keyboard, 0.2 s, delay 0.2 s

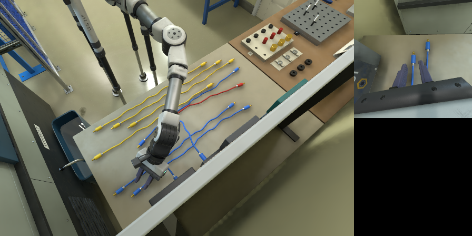R -133 723 82, -42 71 -57, -80 -1 59, 30. Base. Camera 769, -1 90 43, 100 1 0

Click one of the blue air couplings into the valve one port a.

> a5 f12 s7
